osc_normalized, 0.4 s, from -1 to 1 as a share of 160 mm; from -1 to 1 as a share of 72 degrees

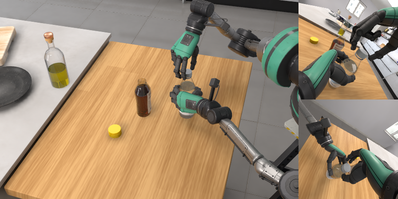R 318 -394 208, -1 -1 -100, 90 43 -1, 47, tips 15 16 125, 24 77 125, 6 78 126, -10 40 66, -22 39 59. L 314 -398 123, -50 -80 -34, -85 53 0, 51, tips 15 -14 124, 21 -79 125, 4 -81 125, -12 -82 121, -28 -77 109. Camera 879 514 1028, -31 -68 -66, -89 45 -5

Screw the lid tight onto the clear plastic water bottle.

[-0.003, 0.004, -0.003, -0.002, 0.000, 0.525, 0.02, 0.000, 0.000, 0.000, 0.000, 0.000, 0.000, 0.000, 0.000, 0.000, 0.000, 0.000, 0.000, 0.000, 0.000, 0.000, 0.000, 0.000, 0.000, 0.000, 0.000, 0.000, 0.24, 0.000, 0.000, 0.000, 0.000, 0.000, 0.000, 0.000, 0.000, 0.000, 0.000, 0.000, 0.000, 0.000, 0.000, 0.000]
